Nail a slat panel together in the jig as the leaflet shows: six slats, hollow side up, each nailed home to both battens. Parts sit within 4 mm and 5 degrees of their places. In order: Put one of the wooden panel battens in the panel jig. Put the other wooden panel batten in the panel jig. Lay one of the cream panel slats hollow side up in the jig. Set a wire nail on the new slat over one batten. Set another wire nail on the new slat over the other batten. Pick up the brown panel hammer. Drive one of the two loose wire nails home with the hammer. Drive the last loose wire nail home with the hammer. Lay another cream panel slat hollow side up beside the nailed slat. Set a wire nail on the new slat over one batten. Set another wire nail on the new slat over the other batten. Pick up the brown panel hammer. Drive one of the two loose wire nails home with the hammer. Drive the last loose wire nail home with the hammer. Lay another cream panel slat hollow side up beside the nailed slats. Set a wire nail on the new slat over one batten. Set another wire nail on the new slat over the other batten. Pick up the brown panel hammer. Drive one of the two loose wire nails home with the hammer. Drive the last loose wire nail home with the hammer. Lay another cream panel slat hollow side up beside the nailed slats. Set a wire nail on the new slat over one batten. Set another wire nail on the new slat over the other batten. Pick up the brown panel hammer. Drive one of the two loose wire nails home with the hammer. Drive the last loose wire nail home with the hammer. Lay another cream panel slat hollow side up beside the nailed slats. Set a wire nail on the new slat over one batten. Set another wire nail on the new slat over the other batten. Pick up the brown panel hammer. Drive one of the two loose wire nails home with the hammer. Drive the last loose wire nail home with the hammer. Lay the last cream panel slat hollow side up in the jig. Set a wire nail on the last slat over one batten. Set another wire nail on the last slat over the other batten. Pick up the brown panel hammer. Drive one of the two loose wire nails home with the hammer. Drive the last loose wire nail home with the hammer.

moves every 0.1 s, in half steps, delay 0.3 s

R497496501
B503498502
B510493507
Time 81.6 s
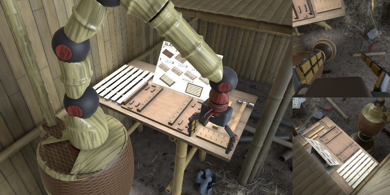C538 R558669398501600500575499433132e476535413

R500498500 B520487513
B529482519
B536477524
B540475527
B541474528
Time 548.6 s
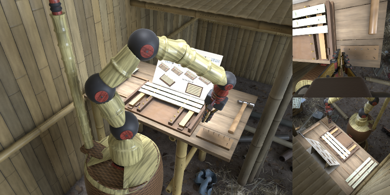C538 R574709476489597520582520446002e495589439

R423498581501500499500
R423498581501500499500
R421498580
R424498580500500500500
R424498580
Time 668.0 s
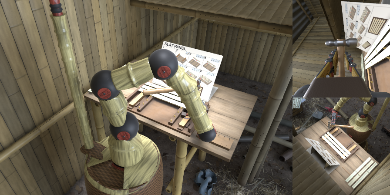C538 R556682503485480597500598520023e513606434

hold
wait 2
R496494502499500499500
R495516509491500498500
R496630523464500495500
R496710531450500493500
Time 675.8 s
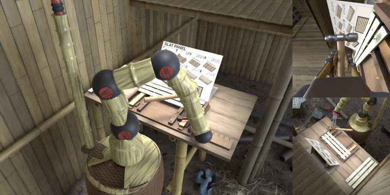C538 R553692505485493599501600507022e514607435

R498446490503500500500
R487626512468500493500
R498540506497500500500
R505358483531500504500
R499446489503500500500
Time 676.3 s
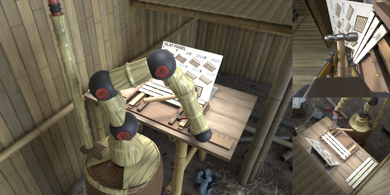C538 R551701506484501599503600499022e512606435

R487626512470500492500
R495540506497500500500
R503336481537500506500e444458491
R498310472534500506500
R488410484520498499500
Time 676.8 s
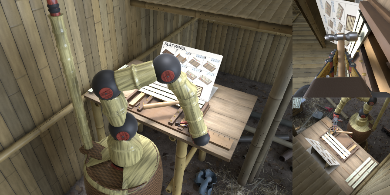C538 R551710507484504599504600497023e518611436

hold
hold
hold
hold
hold
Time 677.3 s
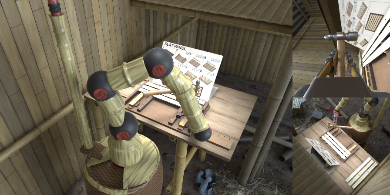C538 R551684504485484598500599516022e509605434

hold
hold
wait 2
R510496501496496496500
R523500501488492492500
R543504503481488488500
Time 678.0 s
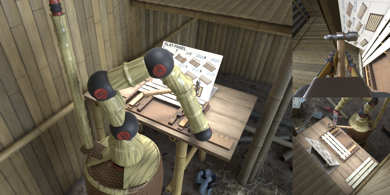C538 R551684504485484598500599516022e509605434

R555506504477486487500
R564506503472486486500
R564506503471486485500
R563506505471486485500
R563506505471484485500
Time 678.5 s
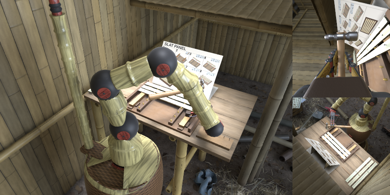C538 R560686504476498597506600503022e513604435

R564506503472484483500
R564506503472486483500
R563506505472486483500
R564506503472486483500
R564506503471484485500
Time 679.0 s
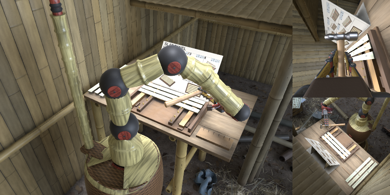C538 R576689505464525590518596480022e522604437

R564508503471484485500
R564508503472484483500
R561508503472484483500
R560510505472484483500
R560514508472484483500
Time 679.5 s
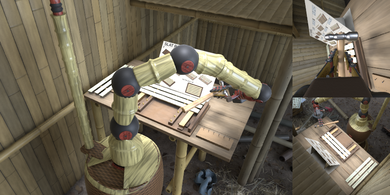C538 R596692506456555571536583458022e533606443

R559516512473486482500
R558518513476488479500
R555522516477488475500
R555526516478488473500
R552528519478488470500
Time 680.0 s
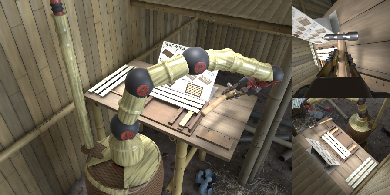C538 R611696508456575548552566446022e545612451

R552530522478490470500
R551532524478490470500
R551534524480488472500
R550536522480488472500
R548536521480488472500
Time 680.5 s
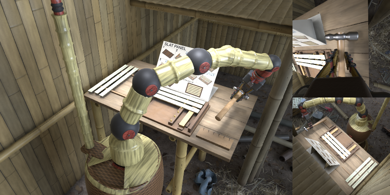C538 R628705513473593524572536441022e550618461

R542542519481490473500
R534552516487492478500
R516560509493496486500
R503558503
R497544497
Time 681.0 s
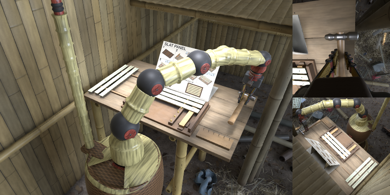C538 R642716520494600503583507445022e553626472

R496524496
R494508498
R496498499
hold
hold
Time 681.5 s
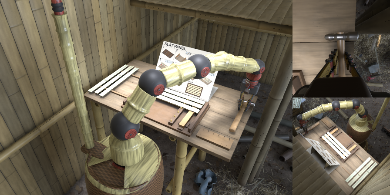C538 R645730521500600500584500446022e554632474

R497498500499500501520
hold
hold
hold
hold
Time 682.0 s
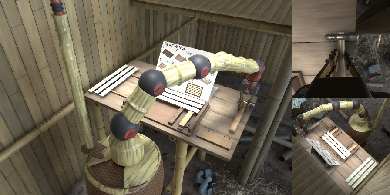C538 R645730521500600500584500446022e554632474

hold
hold
hold
hold
hold
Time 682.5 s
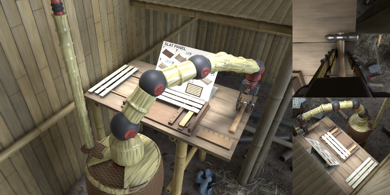C538 R645731521500600500584500446042e554633475

R497482497
R499464501e501504501
R505446510e505504507
R510442519500502500500e512512513
R514450523500504500500e517518517
R511468521500504500500
hold
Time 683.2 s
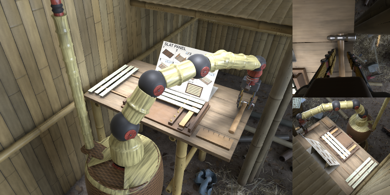C538 R645723522500600500584500446042e554631475

R500492503
hold
hold
hold
hold
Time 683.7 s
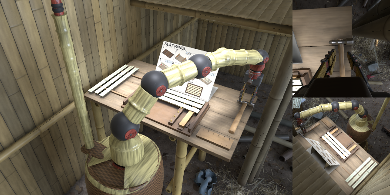C538 R648718526500600500583500444042e556633477

hold
R500512500
R501528501
R501540501
R500540500
R497536497
R496528499
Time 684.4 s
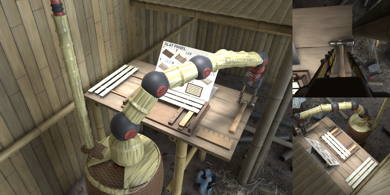C538 R649722526500600500583500444042e557635477

R497512500
R497502500
hold
R497496497500500500460
R497496497500500500460
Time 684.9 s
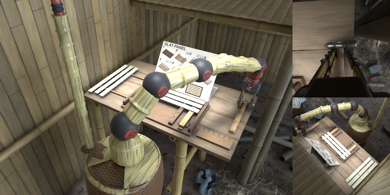C538 R649730526500600500583500444042e558638478

R497496500500500500460
R497496500
R497496500500500500461
hold
hold
hold
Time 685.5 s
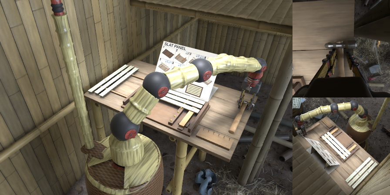C538 R649730526499600500583500444032e558638478

hold
hold
R497474497
R494450498
R487420494504502501500
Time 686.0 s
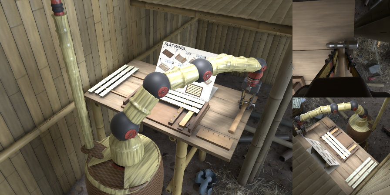C538 R649730526499600500583500444024e558639478

R472406486507504507500
R455418476514506518500
R443436468520508526500
R435452464523510531500
R434452463525512530500
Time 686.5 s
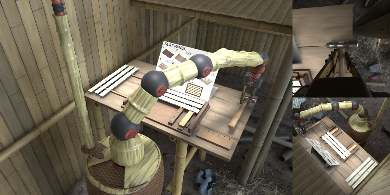C538 R646718525498600503582504443024e555631475

R430454465525510530500
R428452463523510531500
R428454466523510531500
R429458469525510530500
R429462475526510528500
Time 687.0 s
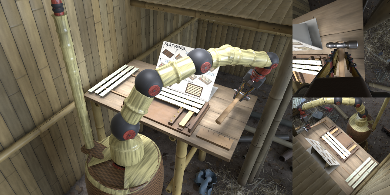C538 R631705516475594524572534440024e551619462

R431466479526512525500
R435470483528514522500
R438474485532516518500
R438478488532516515500
R437480490531516516500
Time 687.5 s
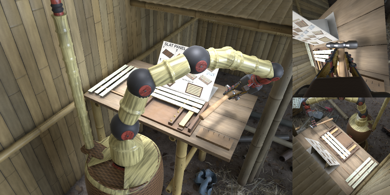C538 R613696509458577547554563445024e544611451

R437480493531516516500
R436482494531516516500
R436482494531516516500
R436482494532516518500
R437482493534516516500
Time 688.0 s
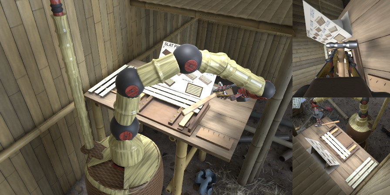C538 R597692506458554573537584459024e534605442

R436482494532516515500
R436482494532516515500
R436482494531514516500
R437484493531514516500
R437482493531514514500
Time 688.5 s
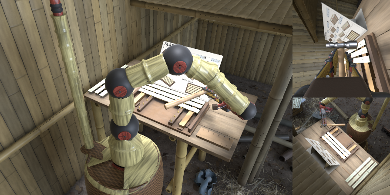C538 R581688505465525590519596481024e525603437

R437482493531516514500
R442482494531514514500
R453486493525510511500
R469490496517506507500
R483494498
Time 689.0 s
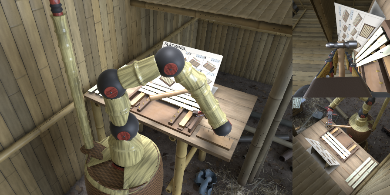C538 R564684503478494598505600507024e518603434

R492496501504500501500
Re482512500
Re479510500
Re486506501
hold
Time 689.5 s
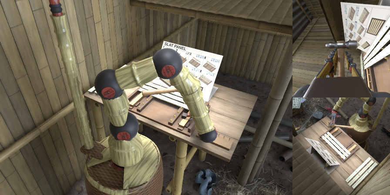C538 R557683503485480597500598520024e517605434

hold
hold
hold
hold
hold
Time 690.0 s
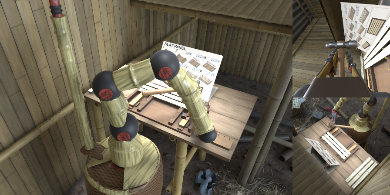C538 R557683503485480597500598520024e515607434

R497500500500500500500
R498524506494500500500
R499636523469502496500
R498712533450502493500
R496552507487502499500
R497358479529500504500
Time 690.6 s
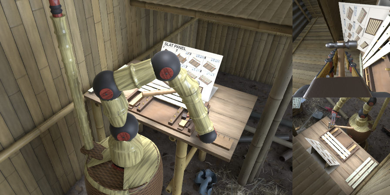C538 R557688504485484598500599516024e515607434

R495448490503500500500
R490630518470498495500
R499544507496500502500e522528506
R503362481532500507500e453464490
R495450488504500501500
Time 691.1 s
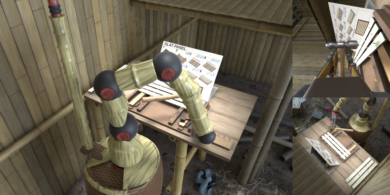C538 R556701505485497599503600504024e517609435

R487630515468500493500
R498544509497500500500
R503362481533500505500
R496450489504500501500
R487626515470500495500
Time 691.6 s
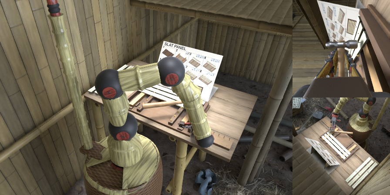C538 R556710507485500599503600500024e521614436

R496540507497500500500
R504362480533500505500
R496450489504500501500
R487626515468500493500
R496540507497500500500e514526505
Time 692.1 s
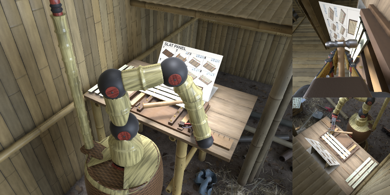C538 R557702506486493599501600507023e522615436

R504360480532500507500
R498448490503500500500
R487626515468498493500
R496542507497500500500
R504360480533500505500
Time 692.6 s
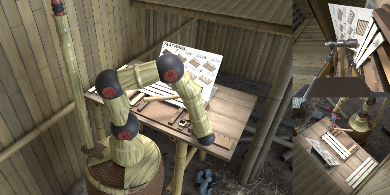C538 R557693504486489598501599511023e518611435

R496448489504500501500
R487628515468500493500
R496542507496500502500e516528503
R503360481532500507500
R498448490503500500500
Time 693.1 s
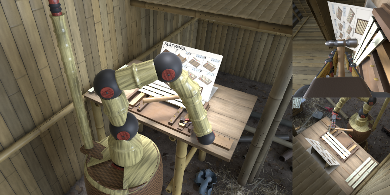C538 R555702505485496599502600504023e518609435

R487628515468500493500
R496544507496500502500
R503360481533500505500
R498448490503500500500
R487626515467498492500
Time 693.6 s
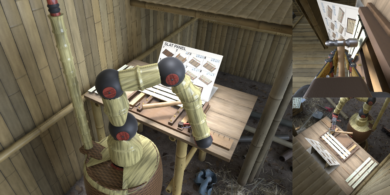C538 R555711507485499599503600502024e522614436

R498540506497500500500e516528503
R504358480533500505500
R498448490501500501500
R487626515467500492500
R496542507497500500500
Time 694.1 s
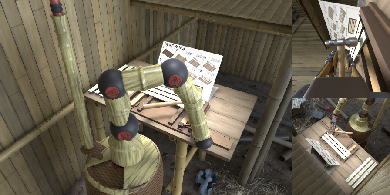C538 R556703506486492599500600508023e523616436

R504338477537500506500
R498314469534500506500
R489412482518498500500
R497484497
hold
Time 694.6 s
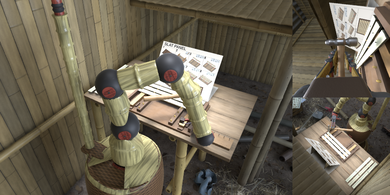C538 R556689504486485598500599515023e518610435

hold
hold
hold
hold
R497496500501500499500
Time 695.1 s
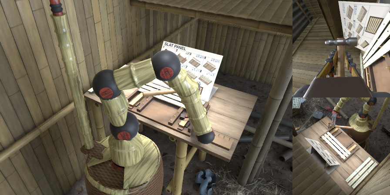C538 R555686503485481597499598519023e515607434

hold
hold
R497492503496500499500
R495514509489500498500
R496628523463500494500
